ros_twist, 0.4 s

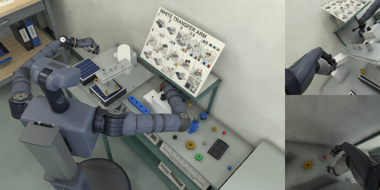R 536 -496 781, 2 0 -100, 40 -92 0, 40, tips 15 19 124, 24 74 126, 7 74 125, -10 40 65, -21 39 60. L 651 83 987, 20 -48 -86, -32 79 -52, 0, tips 15 -41 124, 23 -50 125, 7 -50 125, -10 -41 61, -22 -40 55. Base. Camera -496 -497 2101, 61 15 -78, 22 -98 -2

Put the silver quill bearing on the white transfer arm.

right_twist: {linear: {x: 0.001, y: -0.014, z: -0.010}, angular: {x: 0.00, y: 0.02, z: -0.20}}
right_gripper: {position: 0.040}
right_thumb: {thumb_x: 0.000, thumb_y: 0.000, thumb_z: 0.000}
right_index: {index_x: 0.000, index_y: 0.000, index_z: 0.000}
right_middle: {middle_x: 0.000, middle_y: 0.000, middle_z: 0.000}
right_ring: {ring_x: 0.000, ring_y: 0.000, ring_z: 0.000}
right_little: {little_x: 0.000, little_y: 0.000, little_z: 0.000}
left_twist: {linear: {x: 0.000, y: 0.000, z: 0.000}, angular: {x: 0.00, y: 0.00, z: 0.00}}
left_gripper: {position: 0.000}
left_thumb: {thumb_x: 0.000, thumb_y: 0.000, thumb_z: 0.000}
left_index: {index_x: 0.000, index_y: 0.000, index_z: 0.000}
left_middle: {middle_x: 0.000, middle_y: 0.000, middle_z: 0.000}
left_ring: {ring_x: 0.000, ring_y: 0.000, ring_z: 0.000}
left_little: {little_x: 0.000, little_y: 0.000, little_z: 0.000}
cmd_vel: {linear: {x: 0.000, y: 0.000}, angular: {z: 0.000}}
